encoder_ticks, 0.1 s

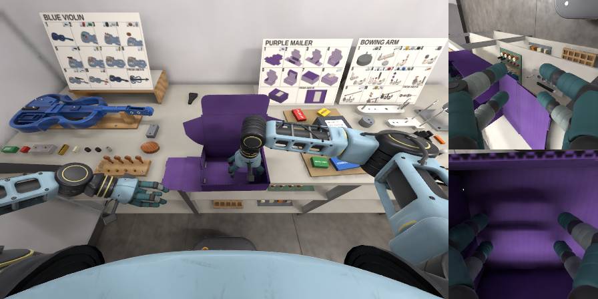R joints 72 35 -88 114 73 -88 -11, 385 -76 26, 0 0 -100, -1 100 0, 74, tips 18 -45 131, 19 45 131, -19 45 131, -19 -45 131. L joints 19 103 -58 132 138 -39 -100, 278 214 44, 0 -75 -66, 0 66 -75, 33, tips 19 25 131, 19 -25 131, -19 -25 131, -19 25 131. Torso joints 702. Base. Head 0 55. Camera 125 1 541, 57 0 -82, 0 -100 0
2863,2444,1045,3343,2875,1043,1920,74,18,-45,131,19,45,131,-19,45,131,-19,-45,131,2264,3215,1387,3545,3618,1607,912,33,19,25,131,19,-25,131,-19,-25,131,-19,25,131,702,0,0,2048,2049,2673

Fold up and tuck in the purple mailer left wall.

2846,2445,1032,3337,2851,1064,1917,74,18,-45,131,19,45,131,-19,45,131,-19,-46,131,2264,3214,1388,3546,3616,1607,915,33,19,25,131,19,-25,131,-19,-25,131,-19,25,131,702,0,0,2048,2049,2673
